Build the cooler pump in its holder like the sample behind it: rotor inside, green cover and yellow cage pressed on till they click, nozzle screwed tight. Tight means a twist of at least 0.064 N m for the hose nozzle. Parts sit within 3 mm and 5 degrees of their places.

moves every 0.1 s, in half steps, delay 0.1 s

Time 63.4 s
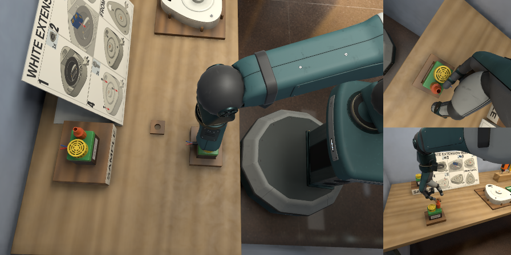C571 R527651305513580559482560422017t515524625i515570625m507543574e608580318

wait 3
Rt500497501i500505501m499500505
Rt500486502i500517502m499505523
Rt500473500i503524501m498528544
Rt500470497i507525498m498549543
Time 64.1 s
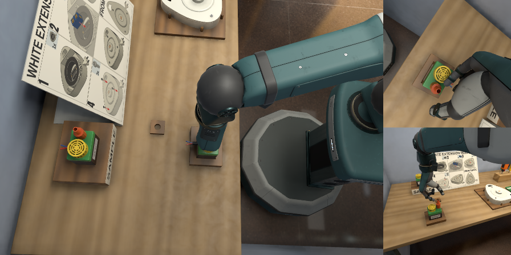C571 R527651305513580559482560422033t515515626i515582627m506545591e608580318

Rt500478497i508519497m499551526
Rm503537506
hold
hold
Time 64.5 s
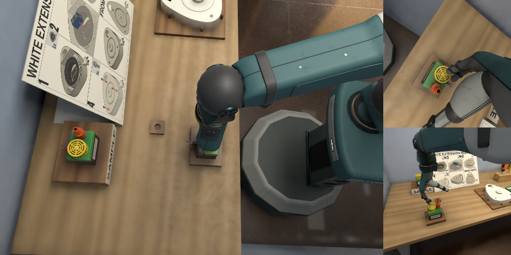C571 R527651305513580559482560422096t515489623i523605624m505602626e608580318

Rt500509501i500495501m501494500
R500502500t500516501i500488501m500487500
R501506502i500487500m500488500
R501508502t500511500i500489500m500488500
